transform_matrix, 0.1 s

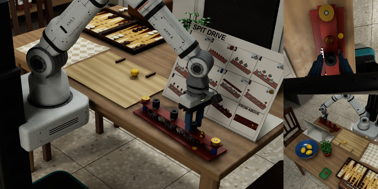R 266 -503 62, -1 1 -100, -100 7 1, 37. Base. Camera -783 -1266 920, 63 60 -50, 70 -71 3
matrix: -0.075 -0.997 -0.006 0.266 -0.997 0.075 0.007 -0.503 -0.007 0.007 -1.000 0.062; gripper: 0.037
base: 0.000 0.000 0.000

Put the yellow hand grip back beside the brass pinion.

matrix: -0.075 -0.997 -0.006 0.272 -0.997 0.075 0.006 -0.491 -0.006 0.006 -1.000 0.086; gripper: 0.048
